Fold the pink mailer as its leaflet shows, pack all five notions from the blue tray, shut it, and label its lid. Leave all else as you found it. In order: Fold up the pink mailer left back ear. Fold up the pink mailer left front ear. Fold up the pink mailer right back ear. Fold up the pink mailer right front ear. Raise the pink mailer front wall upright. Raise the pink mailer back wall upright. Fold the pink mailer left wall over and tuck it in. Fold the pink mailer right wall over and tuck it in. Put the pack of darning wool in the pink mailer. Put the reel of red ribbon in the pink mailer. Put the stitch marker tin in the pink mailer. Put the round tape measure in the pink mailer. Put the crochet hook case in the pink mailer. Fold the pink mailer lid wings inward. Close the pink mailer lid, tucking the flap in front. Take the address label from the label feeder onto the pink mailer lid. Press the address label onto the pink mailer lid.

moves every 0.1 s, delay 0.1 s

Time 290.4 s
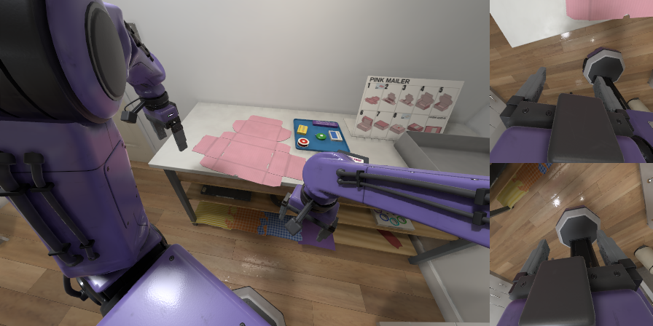C546 R536610297500600500583500444094e560510231 L438586358499600500583500445094e464505282 E534546

hold
R500498500 L500498500
R500494500e500494500 L500494500e500494500
R500487500e500487500 L500487500e500487500
R500480500e500479501 L500480500e500479500
R500473500e500474500 L500473500e500474500
R500468500e500471498 L500467500e500472499
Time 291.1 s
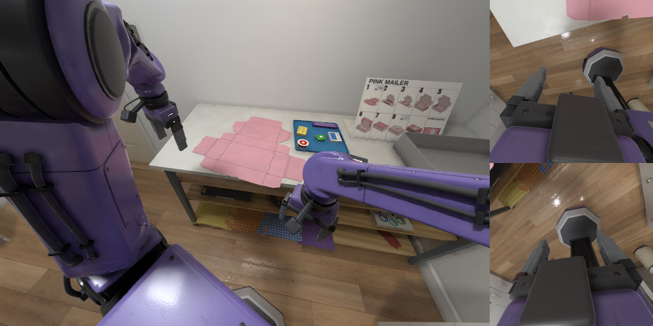C546 R536610297500600500583500444094e560510231 L438586358499600500583500445094e464505282 E534546

R500466500e500470497 L500466500e500471498
R500468500e500471498 L500468499e500471499
R500470499e500471499 L500471499e500471499
R500471500e500471500 L500472500e500471500
R500471500e500471500 L500471500e500471500
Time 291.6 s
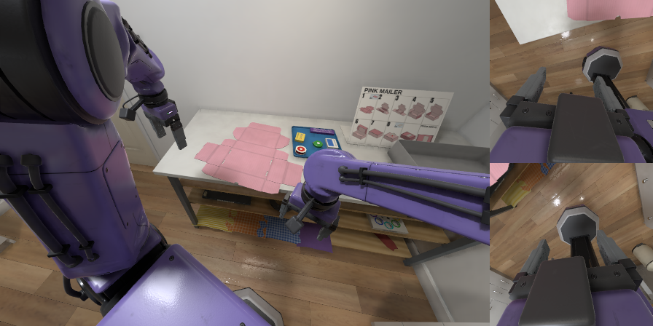C546 R536609297500600500583500444094e560510231 L438584358499600500583500445094e464505281 E534546

R500471500e500471500 L500471500e500471500
R500471500e500471500 L500471500e500471500
R500471499e500471500 L500471500e500471500
R500472500e500471500 L500471500e500471500
R500471500e500471500 L500471500e500471500
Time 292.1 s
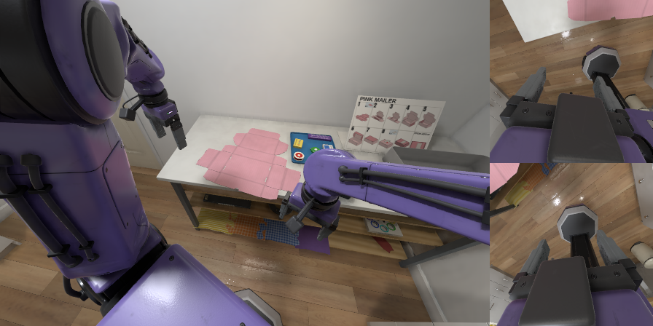C546 R536609297500600500583500444094e560510230 L438584358499600500583500445094e464505281 E534546

R500471500e500471500 L500471500e500471500
R500471500e500471500 L500472500e500471500
R500471500e500471500 L500471499e500471500
R500472500e500471500 L500472499e500471500
R500475500e500472502 L500474499e500471501
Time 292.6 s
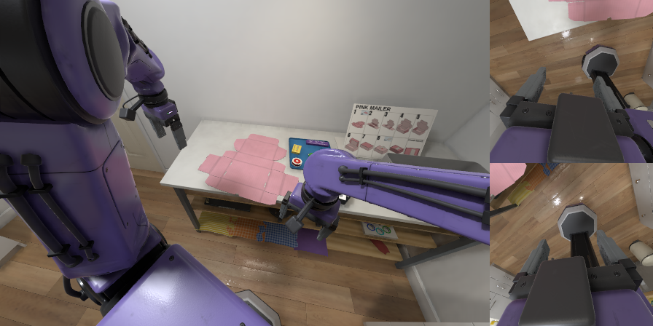C546 R536609297500600500583500444094e560510230 L438584358499600500583500445094e464505281 E534546

R500481500e500475503 L500480500e500474502
R500488499e500483503 L500488500e500482502
hold
R500498500
hold
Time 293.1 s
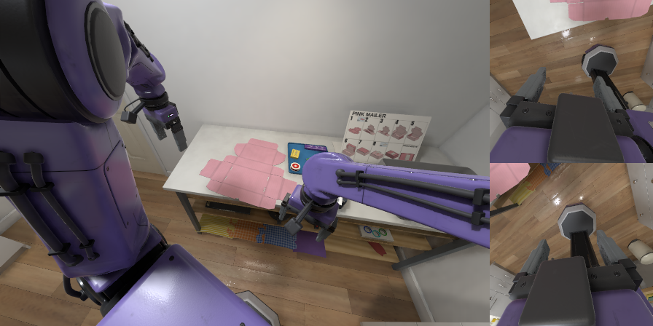C546 R536611297500600500583500444094e560510231 L438586358499600499583500445094e464505282 E534546

hold
B501500501
B507500508
B518500521
B532501538
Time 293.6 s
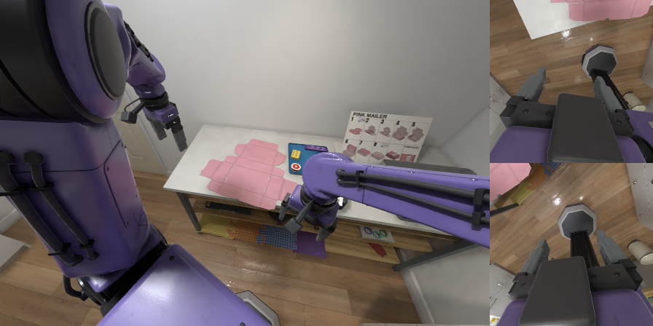C546 R536610297500600500583500444094e560510231 L438586358499600500583501445094e464505282 E534546

B544502552
L501502505 B555503564
R500501504 B562504571
R499500502 B567505578
L498500500 B569505580
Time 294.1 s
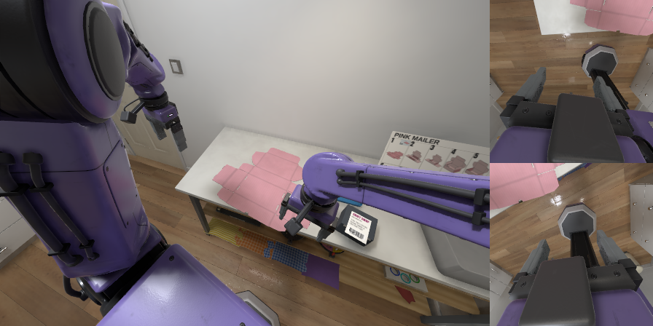C546 R536610297500600500583500444094e558510227 L437586358499600500583501445094e463505280 E534546

B569505579
B566505575
B561504570
B552503559
B541502547
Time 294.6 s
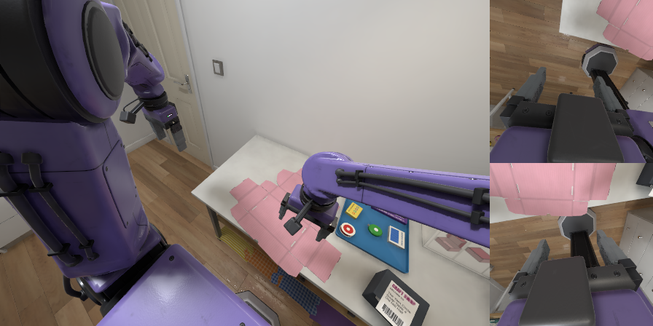C546 R536611297500600500583500444094e558510227 L437586358499600499583500445094e462505279 E534546

L499499497 B529501534
L499498496 B516501518
hold
R501499496 L501498497
hold
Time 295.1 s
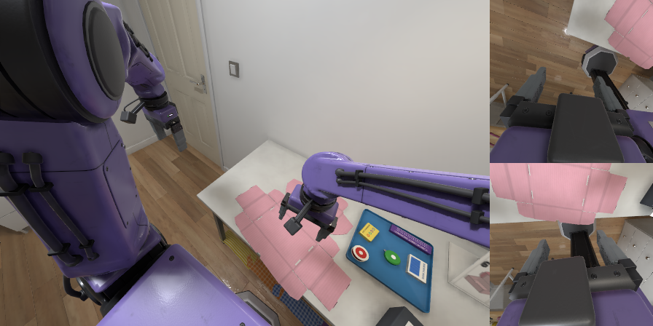C546 R536610297500600500583500444094e560510231 L438586358499600499583500445094e463505281 E534546

hold
hold
B500500500
E490501
E466504
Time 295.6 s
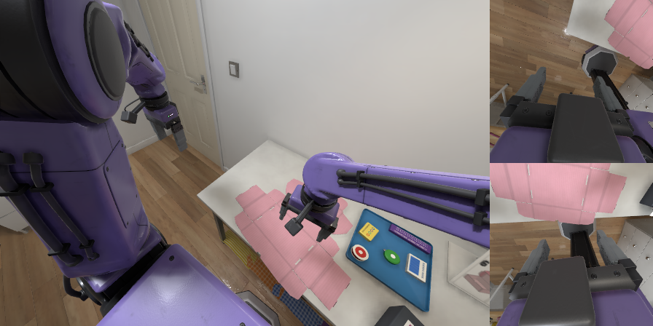C546 R536610297500600500583500444094e560510231 L438586358499600499583500445094e463505281 E534546

E432507
E398510
E376513
E371513
E386512
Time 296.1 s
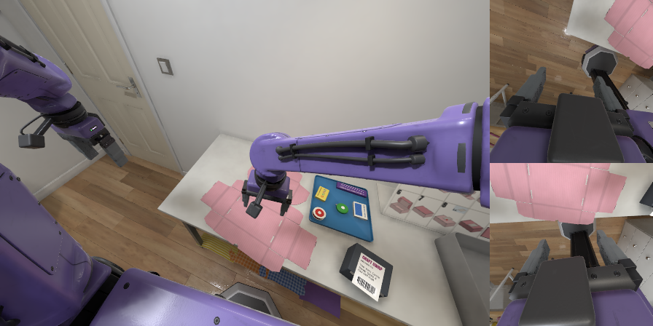C549 R508610307500600500598500480094e555509256 L393585325499600499598500482094e446504265 E511548

E417509
hold
hold
hold
hold
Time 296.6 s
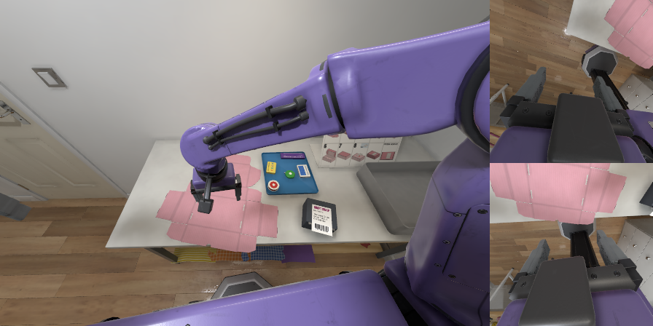C551 R481609307500600500599500515094e543509275 L367585283500600499599500517094e438503246 E491550

hold
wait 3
R499501500499499500500
R498503500499498500500e503504511
R497505501498497501500e507508520
R496507503497495501500e510513530
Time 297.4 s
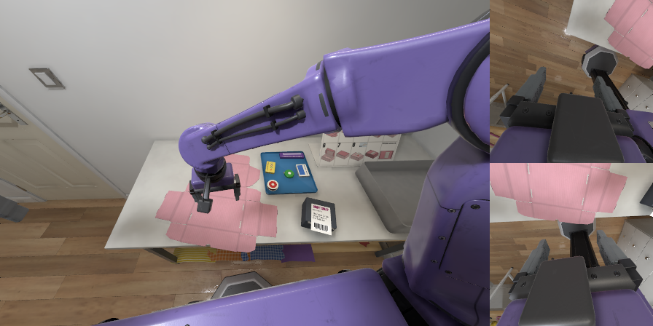C551 R480609307500600499599500517094e543509276 L367585283500600499599500517094e438503245 E491550

R495510506496495502500e513519538
R494512509495494502500e516527545
R493515513496495503500e519534550
R494519519496496504500e522543553
R496523526497498505500e525550553
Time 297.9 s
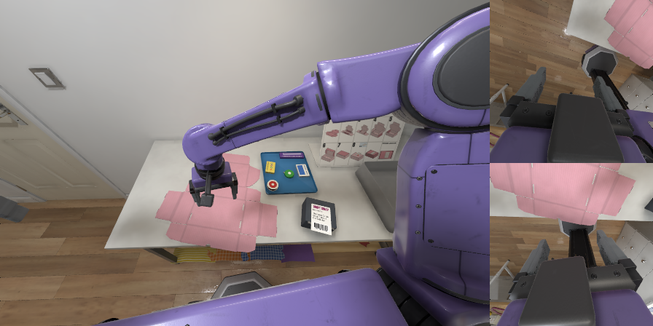C551 R478614309498600494597504524094e548517291 L367585283500600499599500517094e438503245 E491550

R499529533498501506500e528559552
R504534540499504506500e530565547
R511541545500508505500e532571541
R518548549501511503500e533574533
R526555549502514501500e534575525
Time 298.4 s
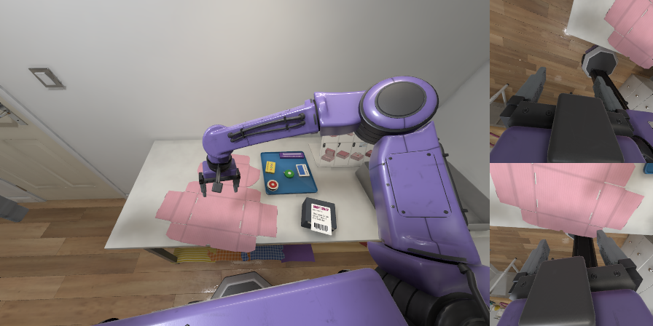C551 R478626324490599491597511521094e559540311 L367584283500600499599500517094e438503245 E491550

R534560548503515499500e534572516
R542563543503516497500e534568508
R547563538504517496500e533563502
R549560531503516494500e530558496
R548555524503515493500e526549493
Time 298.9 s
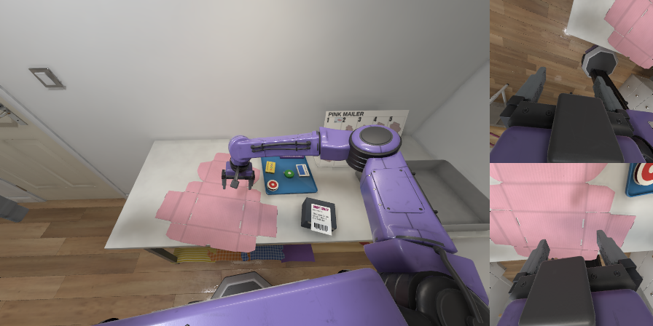C551 R493650341491600496600509500094e572569318 L367585283500600499599500517094e438503245 E491550

R544547518503512493500e521539492
R537538512503510494500e517530492
R527526508502507495500e511521494
R516515504e507511496
R507507502
